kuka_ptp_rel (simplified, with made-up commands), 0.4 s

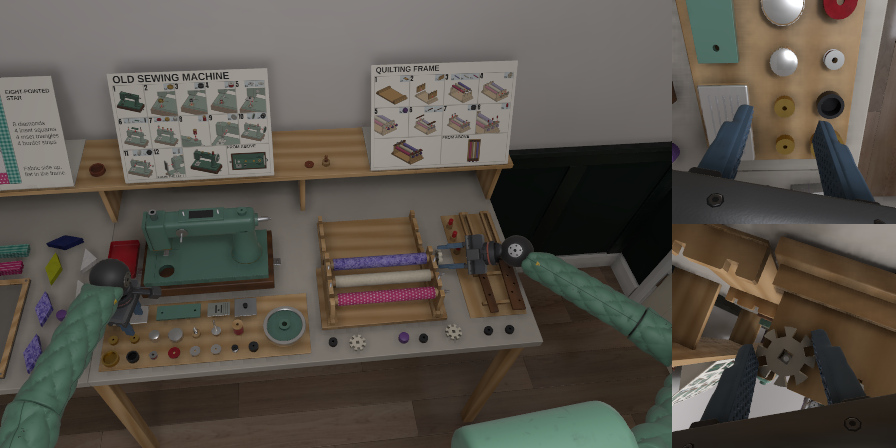R joints 51 53 -63 101 -65 36 87, 809 -155 90, 28 87 -42, -83 0 -55, 44. L joints 80 83 -90 95 -92 80 -92, 669 703 106, 0 -1 -100, -97 25 0, 49. Torso joints 632. Base. Camera -58 310 1391, 61 -10 -78, -11 -99 4

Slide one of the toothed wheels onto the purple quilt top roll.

R: PTP_REL {A1 0.60, A2 0.05, A3 -0.30, A4 0.56, A5 -0.51, A6 -0.20, A7 1.11}
R: GRIP(34.2)
L: PTP_REL {A1 2.40, A2 -3.23, A3 -4.15, A4 -13.16, A5 2.25, A6 -1.83, A7 -11.25}
SET_torso({t1 -4.0})
